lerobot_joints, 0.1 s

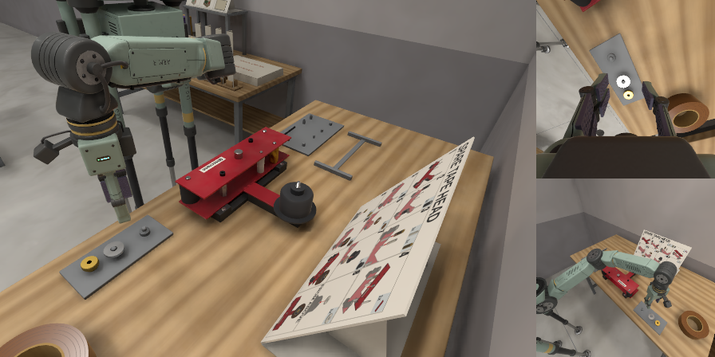R joints -2 112 86 69 71 101 35, 710 -344 140, 0 0 -100, 97 -26 0, 54. Torso joints 571. Base. Camera 1178 -444 522, -56 56 -61, 68 73 5
{"j1.pos": -1.6, "j2.pos": 111.5, "j3.pos": 85.7, "j4.pos": 69.3, "j5.pos": 71.0, "j6.pos": 101.4, "j7.pos": 34.8, "grip.pos": 45, "t1.pos": 571.2, "forward.pos": 0.0, "left.pos": 0.0, "turn_left.pos": 0.0}

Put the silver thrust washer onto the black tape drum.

{"j1.pos": 1.1, "j2.pos": 109.6, "j3.pos": 87.3, "j4.pos": 70.0, "j5.pos": 72.2, "j6.pos": 99.0, "j7.pos": 32.1, "grip.pos": 45, "t1.pos": 571.2, "forward.pos": 0.0, "left.pos": 0.0, "turn_left.pos": 0.0}
